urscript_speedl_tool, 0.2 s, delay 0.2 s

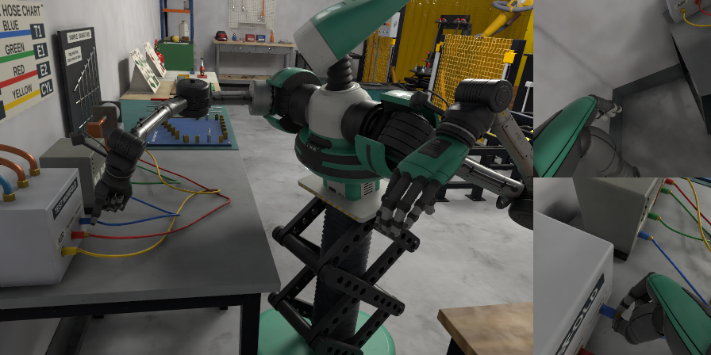R -386 466 835, -32 87 -37, -21 32 92, 0, tips 14 35 124, 16 56 125, 6 44 66, -10 42 58, -22 41 52. L 247 288 576, 0 100 0, 85 0 53, 96, tips 15 12 123, 21 -106 124, 4 -106 125, -13 -107 122, -28 -104 102. Base. Camera 520, 2 38 93, 100 -5 0

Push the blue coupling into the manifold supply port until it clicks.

speedl(in_tool([0.002, 0.000, 0.002, 0.00, 0.00, 0.00]), a=5) # right
rq_move(224) # right
set_thumb([0.000, 0.000, 0.000]) # right
set_index([0.000, 0.000, 0.000]) # right
set_middle([0.000, -0.001, 0.005]) # right
set_ring([0.000, 0.000, 0.000]) # right
set_little([-0.001, -0.003, 0.006]) # right
speedl(in_tool([0.000, 0.000, 0.000, 0.00, 0.00, 0.00]), a=5) # left
rq_move(0) # left
set_thumb([0.000, 0.000, 0.000]) # left
set_index([0.000, 0.000, 0.000]) # left
set_middle([0.000, 0.000, 0.000]) # left
set_ring([0.000, 0.000, 0.000]) # left
set_little([0.000, 0.000, 0.000]) # left
set_base([0.000, 0.000, 0.00])
